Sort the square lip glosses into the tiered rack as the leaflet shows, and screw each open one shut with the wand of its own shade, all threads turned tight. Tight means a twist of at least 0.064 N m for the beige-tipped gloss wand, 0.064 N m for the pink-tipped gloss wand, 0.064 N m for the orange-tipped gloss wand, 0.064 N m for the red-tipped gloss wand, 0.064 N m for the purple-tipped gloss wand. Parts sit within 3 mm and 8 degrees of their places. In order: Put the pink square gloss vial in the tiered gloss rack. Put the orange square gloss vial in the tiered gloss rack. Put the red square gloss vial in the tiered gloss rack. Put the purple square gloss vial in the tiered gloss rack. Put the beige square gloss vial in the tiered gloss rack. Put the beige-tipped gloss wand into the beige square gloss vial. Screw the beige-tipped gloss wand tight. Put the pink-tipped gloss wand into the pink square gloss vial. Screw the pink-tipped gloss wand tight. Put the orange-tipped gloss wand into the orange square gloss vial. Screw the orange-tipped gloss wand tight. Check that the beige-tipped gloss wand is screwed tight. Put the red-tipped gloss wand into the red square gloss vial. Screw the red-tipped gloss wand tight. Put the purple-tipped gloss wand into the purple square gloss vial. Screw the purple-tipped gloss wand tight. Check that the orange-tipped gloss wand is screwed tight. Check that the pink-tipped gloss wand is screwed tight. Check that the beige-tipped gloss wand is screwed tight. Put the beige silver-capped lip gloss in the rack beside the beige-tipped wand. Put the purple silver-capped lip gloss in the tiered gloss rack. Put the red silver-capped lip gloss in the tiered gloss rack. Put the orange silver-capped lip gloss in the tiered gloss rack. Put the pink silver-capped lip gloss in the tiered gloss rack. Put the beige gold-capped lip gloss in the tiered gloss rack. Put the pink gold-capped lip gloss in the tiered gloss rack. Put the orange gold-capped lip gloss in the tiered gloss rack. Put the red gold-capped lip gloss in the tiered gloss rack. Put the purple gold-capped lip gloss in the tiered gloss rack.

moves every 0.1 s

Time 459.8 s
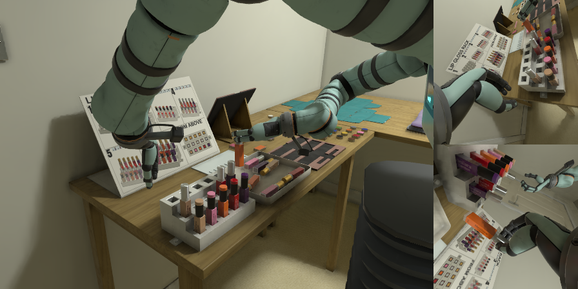C521 R515573450435533568425488434012t512527604i517552604m504552605e600550498 L467573389501600500506499400021t513478604i518444605m504444605e508485325

R495495492513490502500
R496495494511492501500e490487503
R498496496508494501500
R499497498504497501500
R500497499501499500500
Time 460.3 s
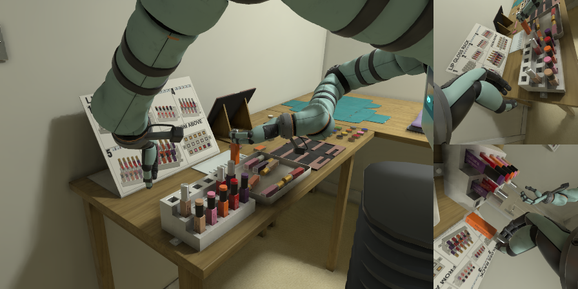C521 R513572447427522564434497425012t512527604i517552604m504552605e596545499 L467573389501600500506499400021t513478604i518444605m504444605e508485324

hold
hold
R498498496500499500500
R493497491501498499500
R486496485502496499500
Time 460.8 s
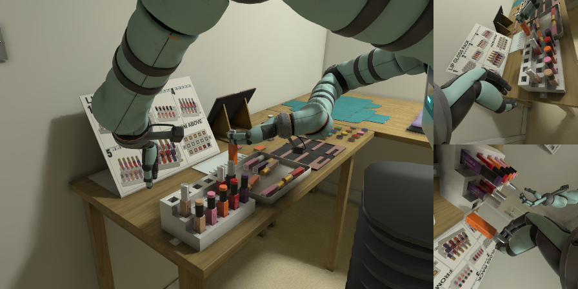C521 R510571445425522563435499424012t512527604i517552604m504552605e594544498 L468572389501600499506499400021t513478604i518444605m504444605e508485324

R480495479502495498500e476495487
R478496474
R478498471
R478498470e472504474
R479498470
